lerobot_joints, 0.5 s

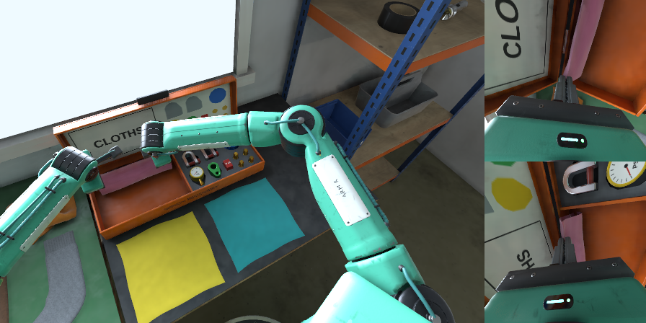R joints 102 7 -113 71 -98 62 -23, 770 15 119, 48 0 -88, -88 -3 -48, 2. L joints 85 37 -84 86 63 -74 -37, 767 209 119, 48 0 -88, -88 -3 -48, 2. Torso joints 557. Base. Camera 167 63 842, 51 -32 -80, -47 -88 6
{"right_j1.pos": 102.5, "right_j2.pos": 7.2, "right_j3.pos": -112.7, "right_j4.pos": 70.6, "right_j5.pos": -98.4, "right_j6.pos": 61.7, "right_j7.pos": -22.9, "right_grip.pos": 2, "left_j1.pos": 85.0, "left_j2.pos": 36.6, "left_j3.pos": -84.2, "left_j4.pos": 85.7, "left_j5.pos": 63.3, "left_j6.pos": -73.7, "left_j7.pos": -36.9, "left_grip.pos": 2, "t1.pos": 557.3, "forward.pos": 0.0, "left.pos": 0.0, "turn_left.pos": 0.0}

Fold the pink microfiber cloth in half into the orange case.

{"right_j1.pos": 102.6, "right_j2.pos": 8.4, "right_j3.pos": -115.2, "right_j4.pos": 77.2, "right_j5.pos": -100.2, "right_j6.pos": 60.7, "right_j7.pos": -17.1, "right_grip.pos": 1, "left_j1.pos": 83.4, "left_j2.pos": 39.2, "left_j3.pos": -85.8, "left_j4.pos": 91.2, "left_j5.pos": 62.7, "left_j6.pos": -73.5, "left_j7.pos": -33.4, "left_grip.pos": 2, "t1.pos": 557.4, "forward.pos": 0.0, "left.pos": 0.0, "turn_left.pos": 0.0}
